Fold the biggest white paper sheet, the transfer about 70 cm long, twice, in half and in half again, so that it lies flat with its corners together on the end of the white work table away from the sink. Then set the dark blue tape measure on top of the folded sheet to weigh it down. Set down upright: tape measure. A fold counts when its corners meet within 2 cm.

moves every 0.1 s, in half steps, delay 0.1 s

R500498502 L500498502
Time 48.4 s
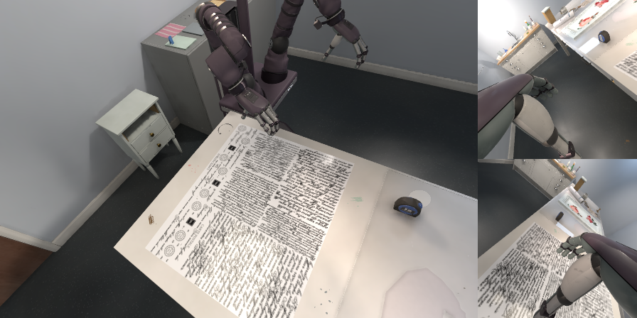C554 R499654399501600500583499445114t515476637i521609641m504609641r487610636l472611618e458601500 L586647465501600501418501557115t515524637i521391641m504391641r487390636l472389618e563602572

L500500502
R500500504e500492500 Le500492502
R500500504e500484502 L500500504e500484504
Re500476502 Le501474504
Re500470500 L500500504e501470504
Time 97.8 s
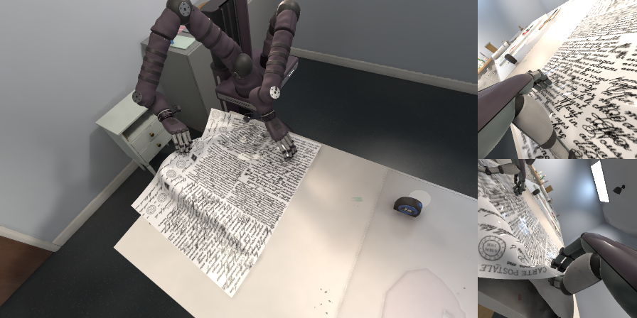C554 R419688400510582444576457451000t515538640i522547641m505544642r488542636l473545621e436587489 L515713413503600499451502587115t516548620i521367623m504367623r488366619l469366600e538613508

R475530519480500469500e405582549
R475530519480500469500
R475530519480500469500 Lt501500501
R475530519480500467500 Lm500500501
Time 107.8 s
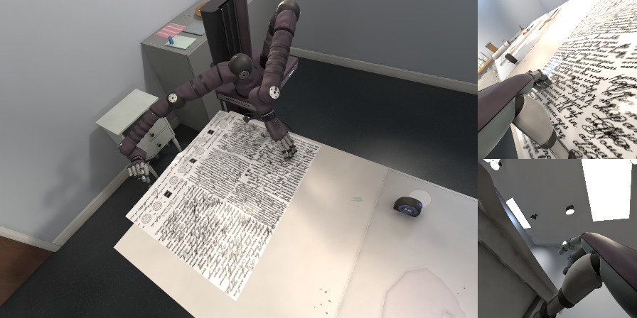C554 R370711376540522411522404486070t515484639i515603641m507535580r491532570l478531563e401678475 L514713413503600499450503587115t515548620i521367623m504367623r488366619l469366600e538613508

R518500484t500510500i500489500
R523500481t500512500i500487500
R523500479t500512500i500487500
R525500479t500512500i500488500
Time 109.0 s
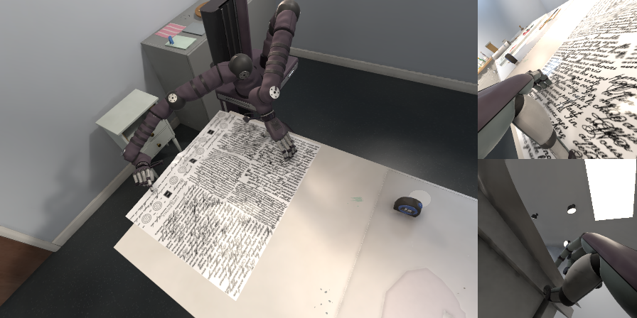C554 R378712367540522411522404486022t515514640i515566640m507535580r491532570l478531563e401677473 L514713413503600499450503587115t515548620i521367623m504367623r488366619l469366600e538613508

Rt501512499i501491498m500500497r500500498l500501498
Rt500505500i500496500m499500500r500499501l500501500
Rt500504500i500497501m500500501 Lm500501501
Rt499503500i499499501m500500502l500500501
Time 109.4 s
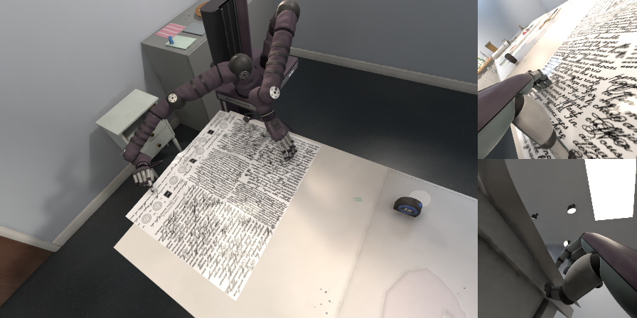C554 R378712367540522411522404486012t516521639i516560639m507535578r491532569l478532562e401677473 L514713413503600499450502587115t515548620i521367623m504366623r488366619l469366600e538613508

Ri499496500
Rt500504500i500495500
Rt500504500i500496500
Rt500504500i500495500
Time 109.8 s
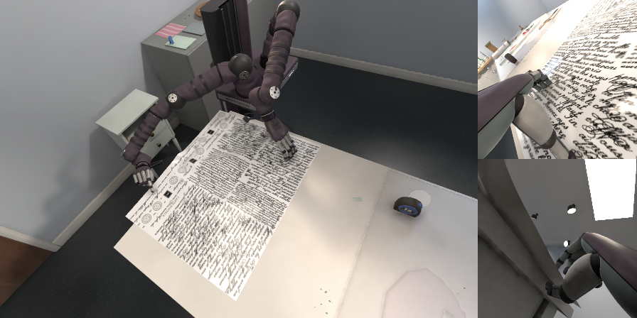C554 R378712367540522411522404486007t515524639i515557641m507535580r491532570l478532563e401677473 L514713413503600499450502587115t515548620i521367623m504366623r488366619l469366600e538613508

Rt500504500i500495500
Rt500504500i500495500 Lt499498501
Rt500504500i500495500
Rt500504500i500495500
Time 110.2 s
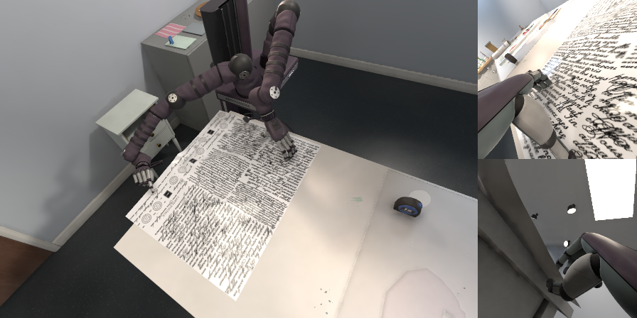C554 R378712367540522411522404486000t515529639i515552641m507535580r491532570l478532563e401677473 L514713413503600499450502587115t515548620i521367623m504366623r488366619l469366600e538613508

Rt500504500i500495500
Rt500504500i500495500 Lt500499501m500501501
Rt500504500i501494500 Lm500501502
Rt500506500i501494499 Lt501499501
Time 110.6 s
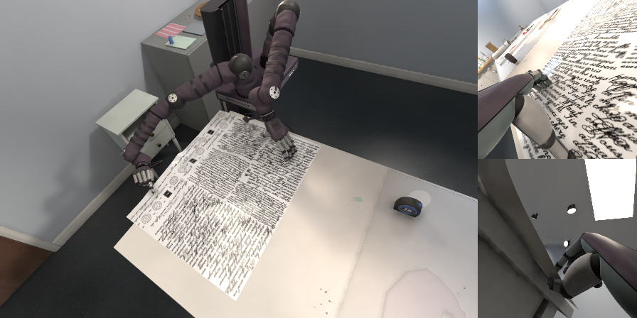C554 R378712367540522411522404486000t515532640i515548642m507535580r491532570l478532563e401677473 L514713413503600499450503587115t515548620i521367623m504366623r488366619l469366600e538613508

Ri500497499
Rt500507498i501492497 Lt501499501
Rt501512496i502485494m500500497r500501497l500500498
Rt502518494i504479491m500500496r500500496l500500497
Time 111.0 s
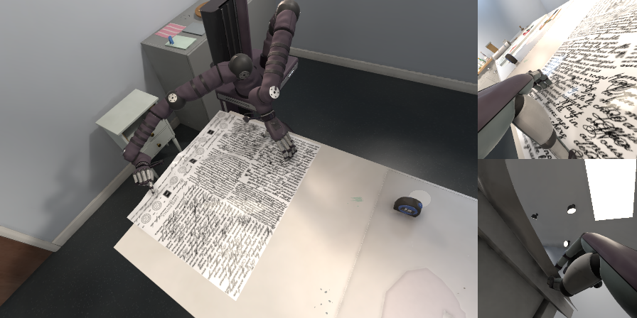C554 R378712368540522411522404486000t515533641i515548642m507535580r491532570l478532563e401677473 L514713413503600498450503587115t516548620i521367623m504366624r488366619l469366600e538613508

Rt502519494i504479490m500500496r500500496l500500497
Rt502520493m500500496r500500496l500500497
Rm500500496r500501496l500501497 Lm500501500
Rm500500496l500501497
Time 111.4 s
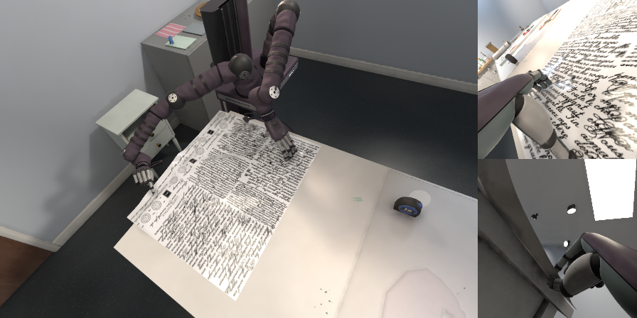C554 R378712367540522411522403486000t515533640i515545642m507535575r491532565l478532558e401677473 L514713413503600498450503587115t516548620i521367623m504366624r488366619l469366600e538613508

Rm500500496r500501497l500501497
Rm500500496r500501497l500501497
R502492500502500502500m500500496r500501497 Lm499501501
R502484500503500506500m500501496r500501497l499501498e498474500
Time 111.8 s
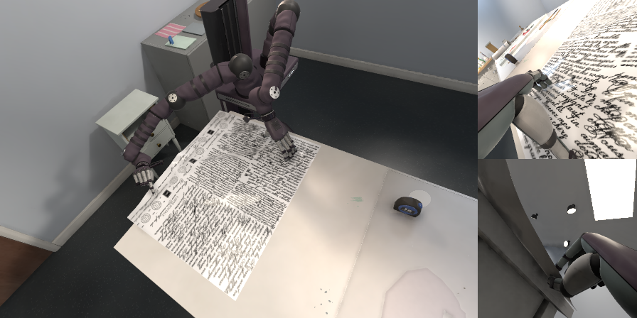C554 R378712367540522411522403486000t514534640i515546642m507536570r491534561l478534554e401677473 L514713413503600499450503587115t516548620i521367623m504366623r488366619l469366600e538613508

R502476500506500513500r500501498l499501498 Lt501499502
R504470500510500517500m500501498r500502498
R506468499512500520500l500501499
R508468499514500520500
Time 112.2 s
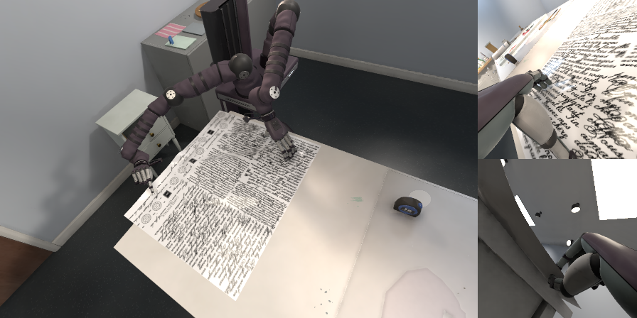C554 R378709367539528412528406483000t514534640i515546642m507537567r491535558l477535552e400671474 L514713413503600499451502587115t516548621i521367623m504366623r488366619l469366600e538613508

R510468499514500520500 Lt500499500
R510468497513500522500m500500499 Lm500502501
R511470495513500522500
R513472494514500520500
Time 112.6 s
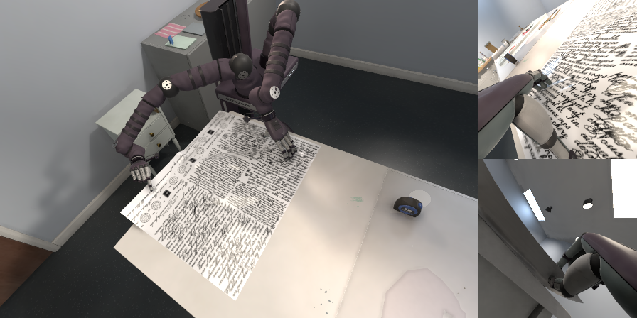C554 R379705367534539415539411475000t514535639i515545642m507537566r491536557l477535552e399659477 L514713413503600499451502587115t516548620i521367623m504366623r488366619l469366600e538613508

R511476495512500518500
R510478497510500515500 Lt499499501
R508484497507500511500
hold
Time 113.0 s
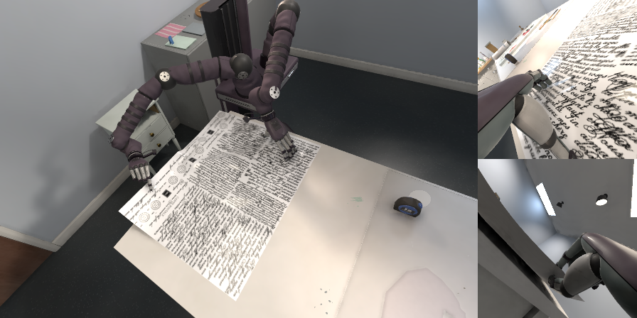C554 R380701366529549418549418469000t514535639i515545642m507537566r491536557l477535552e399648477 L514713413503600499451503587115t516548620i521367623m504367623r488366619l469366600e538613508

R502494500502500502500
hold
hold
hold
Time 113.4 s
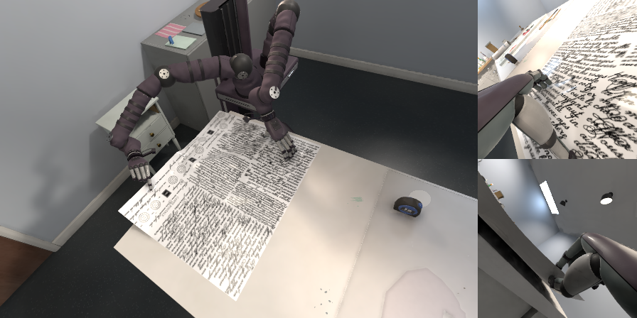C554 R381700366528551419551420467000t514535639i515545642m507537566r491536557l477535552e400646477 L514713413503600499450503587115t516548620i521367623m504367623r488366619l469366600e538613508

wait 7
Lt500499502
hold
hold
Lt499499501
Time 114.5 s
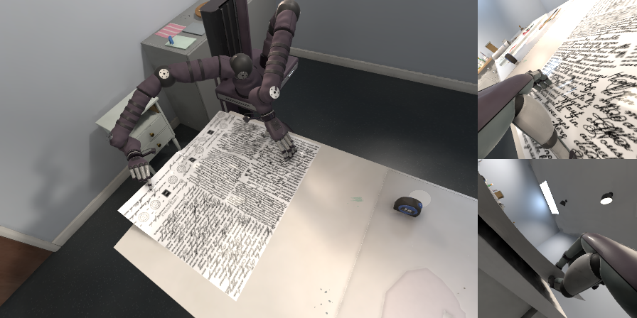C554 R381700366528551419551420467000t514535639i515545642m507537566r491536557l477535552e400646477 L514713413503600499450502587115t516548621i521367623m504366623r488366619l469366600e538613508

Lt499499500
hold
hold
Lt499499501
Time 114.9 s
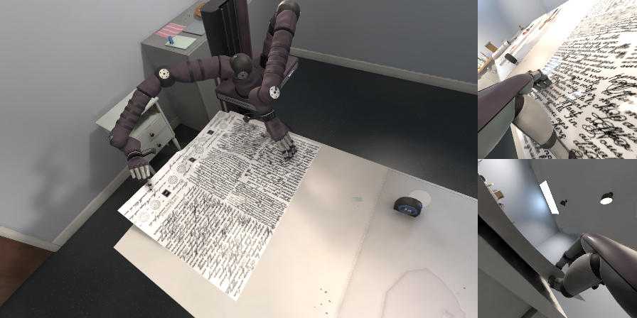C554 R381700366528551419551420467000t514535639i515545642m507537566r491536557l477535552e400646477 L514713413503600499450503587115t516548620i521367623m504367623r488366619l469366600e538613508

hold
hold
hold
Lt498499501
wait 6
Lm499501501
hold
hold
hold
hold
Lm500501501
hold
R504498500 L506506503
R512498497 L512506499
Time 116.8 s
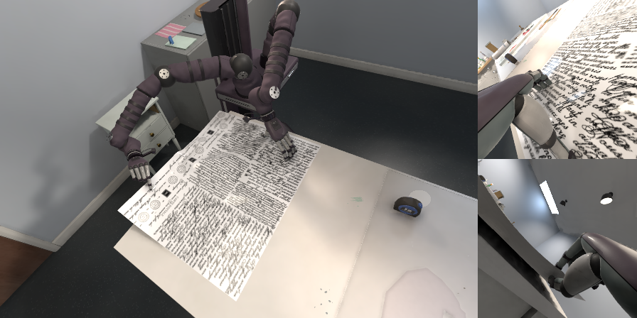C554 R381700366528551419551420467000t514535639i515544642m507537566r491536557l477535552e400646477 L514713413503600499450503587115t515548620i521367623m504366623r488366619l469366600e538613508

R521498495 L520506498
R527498493 L527506495
R531498494 L531506494
R533498494e502486496 L535506492
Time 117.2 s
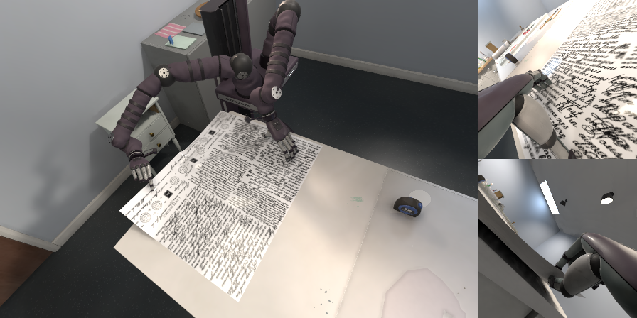C554 R383700365528551419550420467000t514535639i515544642m507537566r491536557l477535552e400645478 L516713412503600499450503587115t515548620i521367623m504366623r488366619l469366600e540613508

R535498494 L539506491
R537498492 L541506491
R539498491 L543506491
R541498491 L545506491
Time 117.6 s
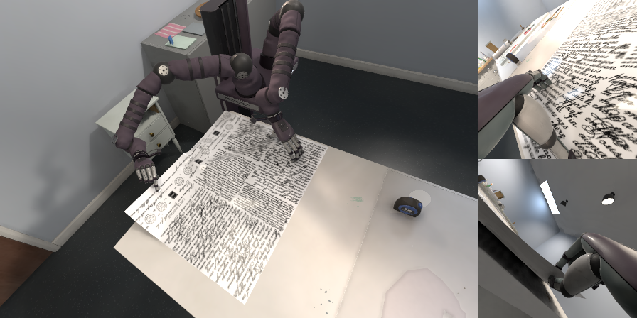C554 R390700363528551419551420467000t514535639i515544642m507537566r491536557l477535552e400641478 L523713410503600499450503587115t515548620i521367623m504366623r488366619l469366600e544614507

R543498491 L548506490
R545500491 L548506488
R545500491 L550506488
R546498489500502500500e504488497 L550506488
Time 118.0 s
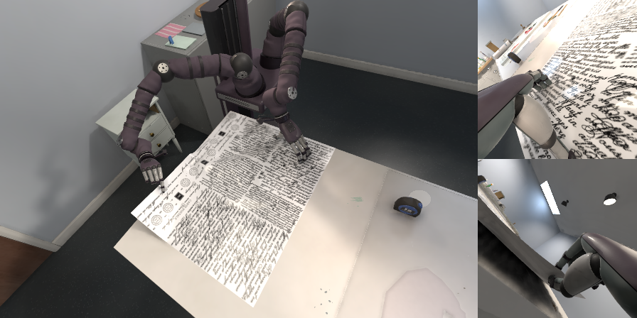C554 R397700361528551419551420467000t514535639i515544642m507537566r491536557l477535552e400639479 L530713408503600499450503587115t515548620i521367623m504366623r488366619l469366600e548615507

R546496489 L552506490
R548496490 L552506490500502500500
R548498490 L554504490t499499501
R550498490 L552504490t500499501
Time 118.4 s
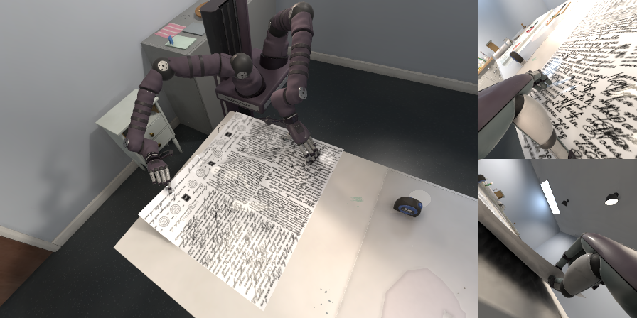C554 R404700360527551419550420466000t514535639i515544642m507537566r491536557l477535552e401637479 L538713406503600499451503587115t515548620i521367623m504366623r488366619l469366600e552617507

R550498488 L552506488e521516496
R550498488 L552506488
R548500490e503496490 L552506488
R547500492 L552506488
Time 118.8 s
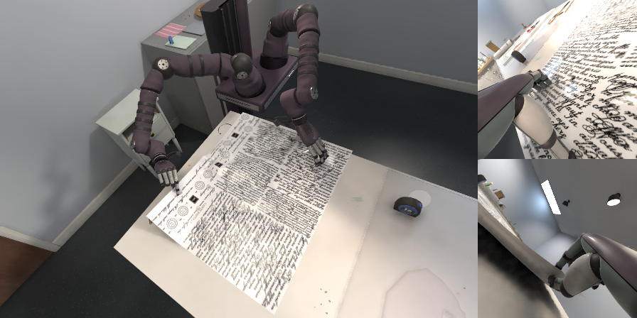C554 R413700357527551419550420466000t514535639i515544642m507537566r491536557l477535552e402636478 L547713403503600498451503587115t516548620i521367623m504367623r488366619l469366600e558619507

R546498489 L548506490
R546498489 L547506492
R543498491 L545506491
R541498493 L543506491
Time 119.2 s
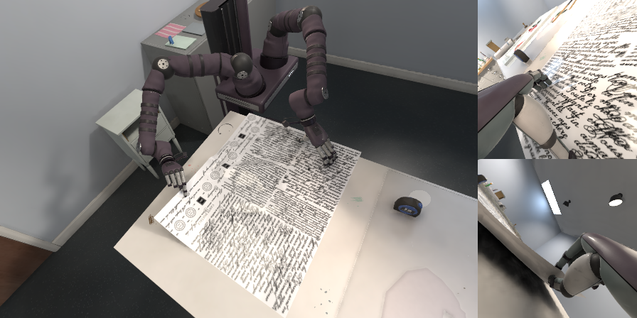C554 R420700355527552419550420466000t514535639i515544642m507537566r491536557l477535552e402636477 L554713401503600498451503587115t516548620i521367623m504367623r488366619l469366600e561621506

R539496493500502500500 L541504493m499501500
R537496492e503498492 L541504493
R535498494 L539504493
R533498494 L535504492500502500500
